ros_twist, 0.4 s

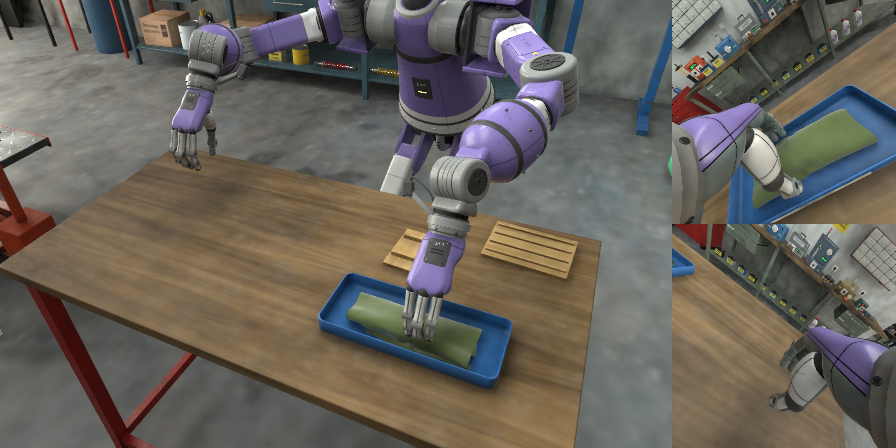R 623 -234 977, 0 0 -100, 98 17 0, 46, tips 15 16 124, 21 77 125, 4 77 125, -13 78 121. L 712 327 890, -2 -1 -100, -99 -13 2, 73, tips 15 -3 124, 21 -91 125, 4 -91 125, -13 -91 122. Base. Camera 1262 553 1510, -65 -46 -60, -55 84 -4

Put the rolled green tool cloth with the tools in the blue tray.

right_twist: {linear: {x: 0.000, y: 0.000, z: 0.000}, angular: {x: 0.00, y: 0.00, z: 0.00}}
right_gripper: {position: 0.046}
right_thumb: {thumb_x: 0.000, thumb_y: 0.000, thumb_z: 0.000}
right_index: {index_x: 0.000, index_y: 0.000, index_z: 0.000}
right_middle: {middle_x: 0.000, middle_y: 0.000, middle_z: 0.000}
right_ring: {ring_x: 0.000, ring_y: 0.000, ring_z: 0.000}
left_twist: {linear: {x: -0.062, y: -0.003, z: 0.127}, angular: {x: 0.00, y: 0.00, z: 0.00}}
left_gripper: {position: 0.073}
left_thumb: {thumb_x: 0.000, thumb_y: 0.000, thumb_z: 0.000}
left_index: {index_x: 0.000, index_y: 0.000, index_z: 0.000}
left_middle: {middle_x: 0.000, middle_y: 0.000, middle_z: 0.000}
left_ring: {ring_x: 0.000, ring_y: 0.000, ring_z: 0.000}
cmd_vel: {linear: {x: 0.000, y: 0.000}, angular: {z: 0.000}}
